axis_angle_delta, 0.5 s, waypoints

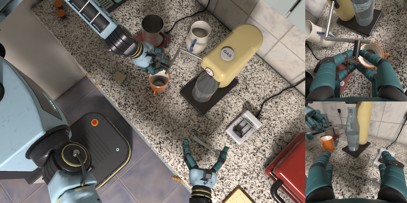R 397 -447 146, 76 57 -31, 60 -80 1, 112, tips 19 -66 131, 19 66 131, -19 66 131, -19 -66 131. L 492 -110 143, 42 -33 -85, -86 -46 -25, 11, tips 19 14 131, 19 -14 130, -19 -7 128, -19 7 128. Camera 220 -392 986, 18 21 -96, 74 -67 -1

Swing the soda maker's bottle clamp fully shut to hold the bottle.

right position: 0.0 0.0 0.0; gripper: 11.1; thumb: 0.0 0.1 0.0; index: 0.0 0.0 0.0; middle: 0.0 0.0 0.0; ring: 0.0 0.1 0.0
left position: -3.2 -5.9 -0.2; rotation: -0.67 0.32 0.67 22.9; gripper: 0.0; thumb: 0.0 -0.5 -0.2; index: 0.2 0.9 -0.4; middle: 0.0 0.2 -0.1; ring: 0.0 -0.1 0.0
